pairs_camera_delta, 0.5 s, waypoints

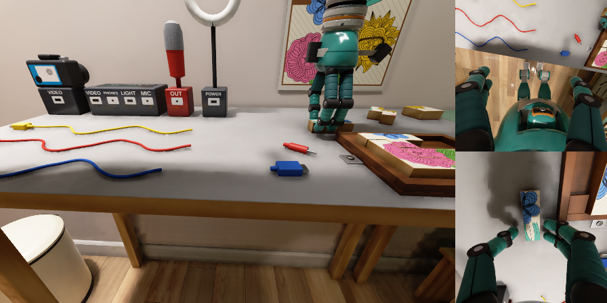R 183 -64 364, 0 89 45, -6 45 -89, 41, tips 0 -30 145, 12 28 146, -12 28 147. L -67 -178 113, 0 89 45, 100 -3 6, 126, tips 0 75 145, 12 -74 147, -12 -74 147. Base. Camera 911, 0 -89 -45

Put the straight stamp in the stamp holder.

R: position x=+0 y=+0 z=+0 grip=-17 thumb thumb_x=+0 thumb_y=+10 thumb_z=+0 index index_x=+0 index_y=-8 index_z=+0 middle middle_x=+0 middle_y=-9 middle_z=+0 | L: position x=+0 y=+0 z=+0 | base forward=+0 left=+0 turn_left=+0.0
